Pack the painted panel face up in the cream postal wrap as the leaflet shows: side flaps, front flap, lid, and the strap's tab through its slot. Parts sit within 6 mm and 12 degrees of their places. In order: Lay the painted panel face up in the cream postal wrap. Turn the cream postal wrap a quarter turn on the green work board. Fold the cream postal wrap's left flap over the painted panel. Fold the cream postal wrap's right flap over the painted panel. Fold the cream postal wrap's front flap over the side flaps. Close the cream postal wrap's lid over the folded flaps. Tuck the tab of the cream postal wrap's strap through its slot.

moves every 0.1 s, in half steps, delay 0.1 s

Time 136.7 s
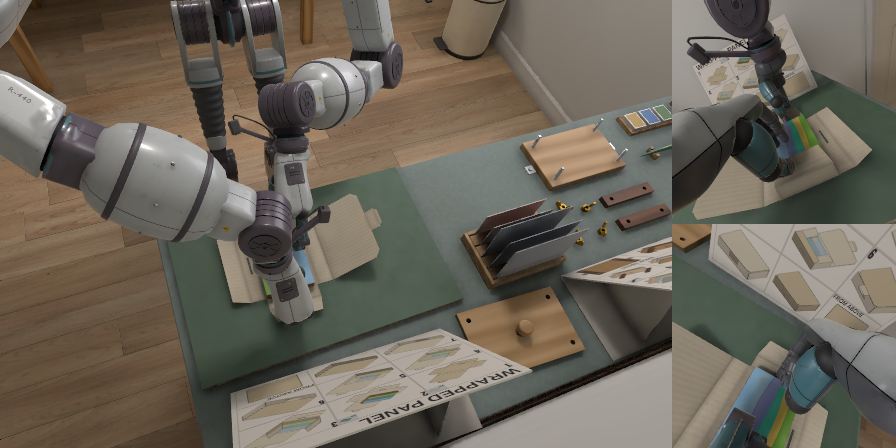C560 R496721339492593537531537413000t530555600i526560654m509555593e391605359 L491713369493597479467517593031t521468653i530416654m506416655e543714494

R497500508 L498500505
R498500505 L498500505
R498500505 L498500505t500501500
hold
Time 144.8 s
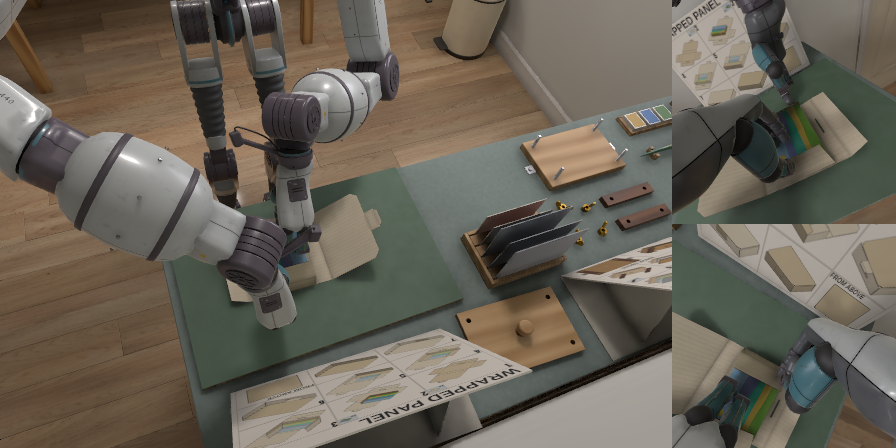C560 R487715340485579559526561425000t530555600i526560653m509555593e389604359 L491716370488599506468491594031t521468653i530416655m506417654e540712481

Ri500501501
Ri500498499
R501502502 Lm500486505
R499498507i501496499
R495494513 Lm500485505
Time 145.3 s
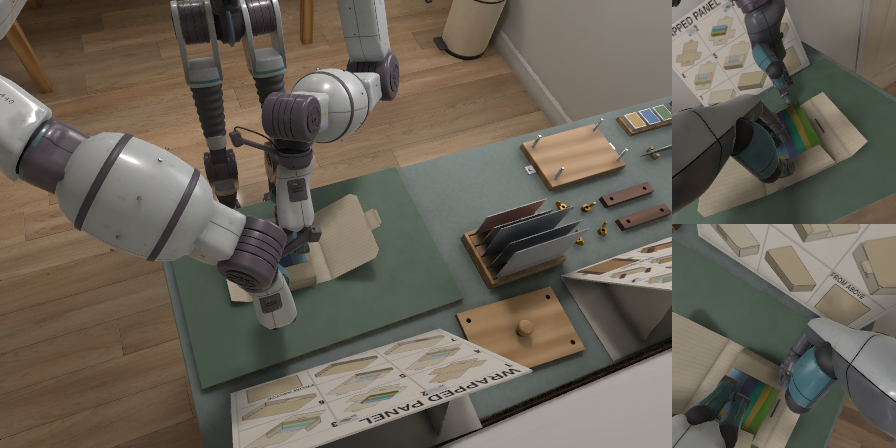C560 R487715340485579560526561425000t530555600i526559653m509555593e389604359 L491716370488599506467490594031t521468653i530416655m506417654e540712481

R493496517i501496499
R493502517i500499499 Lt500501501
R495508513i499500500
R499512507
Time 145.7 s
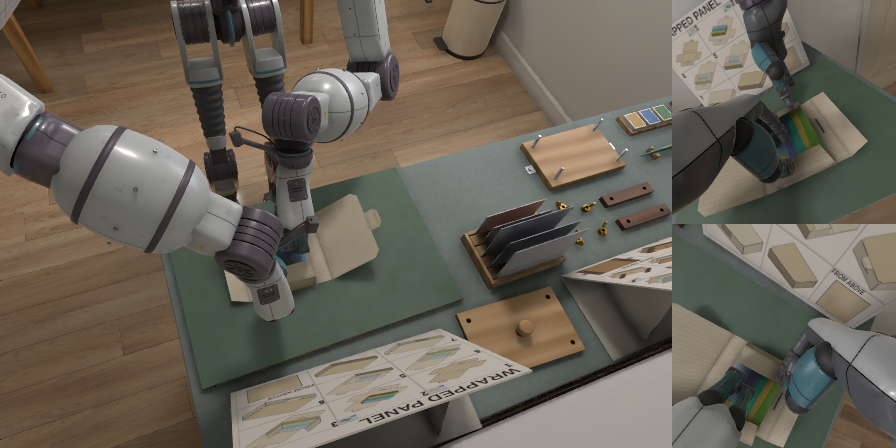C560 R485714344485579559526561425000t530554600i526559653m509555593e386603359 L491716370488599506467490594031t521468653i530416655m506416654e540712481

R501514502
R502512499
R502508495
R504506494 Lt500501500
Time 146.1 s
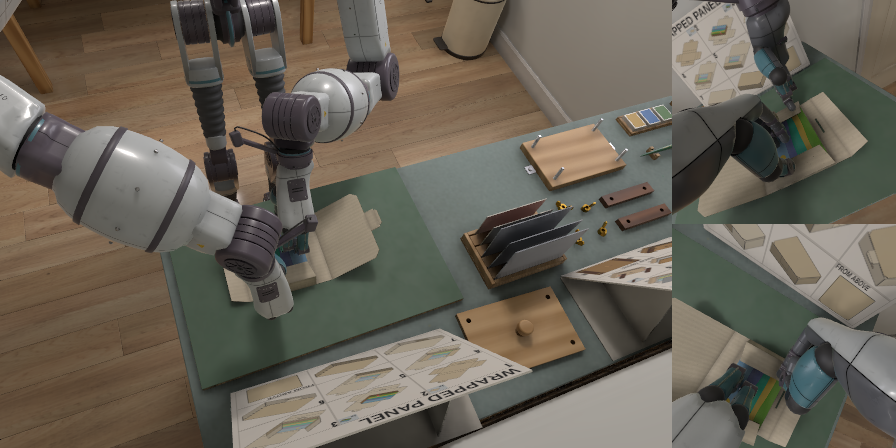C560 R485716345485579560526561425000t530554600i526559653m509555593e387604359 L491716370488599506467490594031t521468654i530416655m506416654e540712481

R502504495i500501500
hold
hold
R502504495i499502500 Lm499485505
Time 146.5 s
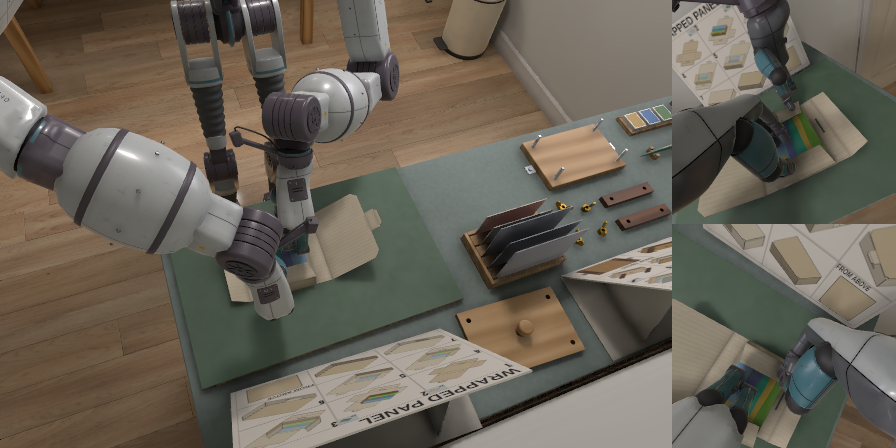C560 R485716344485579560526561425000t530554600i526558653m509555593e387605359 L491716370488599506467490594032t521468653i530416655m506416654e540712481

R505506491
R504506489i499503501
R504504489
L502514499501500502500
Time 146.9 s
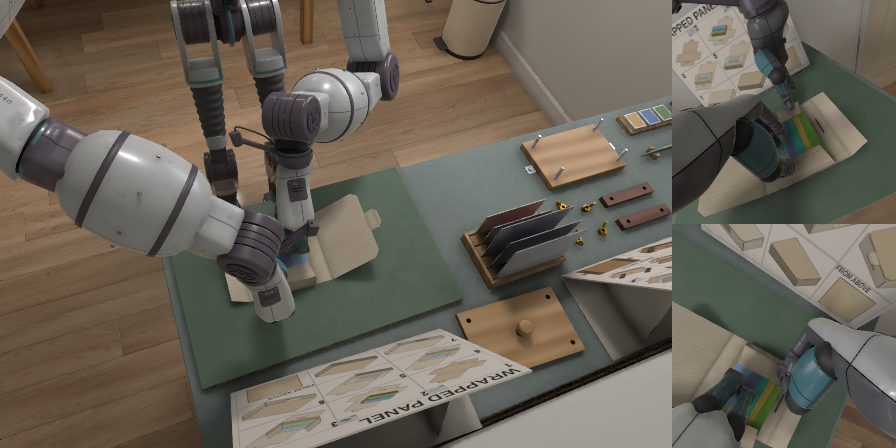C560 R486716343485579560526562426000t530554600i526559653m509555593e388605359 L491716370488599506468490594032t521468653i530416655m506416654e540712481

R502504495 L502508499498500501500
L503504501490500498500t500501499
L504502503480500496500m500486503
R501502497i499504501 L504502503475500494500m500491502
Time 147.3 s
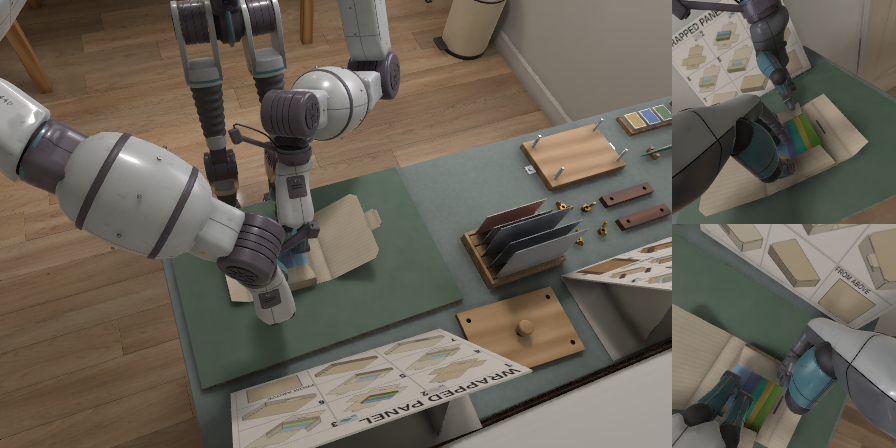C560 R486716342485579560526562426000t530554600i526558653m509555593e388605359 L491715370490600498467498594037t521469653i530416655m505406658e541713484

L503502505474500492500m500497500
Ri499505501 L500500504t500500501m500508498
Lm500512496
Ri499505501 L499502498498500501500t500500501m500511497
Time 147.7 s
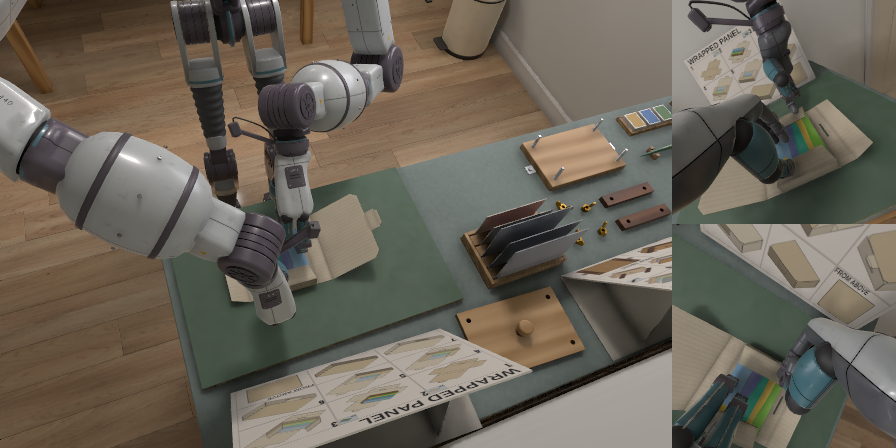C560 R486716342485579560526561425000t530554600i526559653m509555593e388605359 L492714371494599487467510594035t521468653i530416655m505410657e543713490

Lm500507498
hold
hold
Ri499506502
L500502500
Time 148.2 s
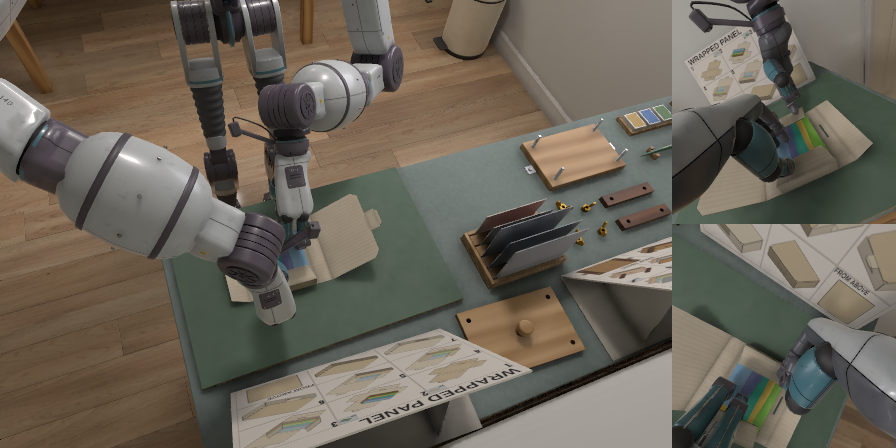C560 R486716342485579560526561425000t530554600i526559653m509555593e388605359 L492715371493599487467511594031t521468653i530416655m505416655e543713491

L500500500
Lt500501500
hold
hold
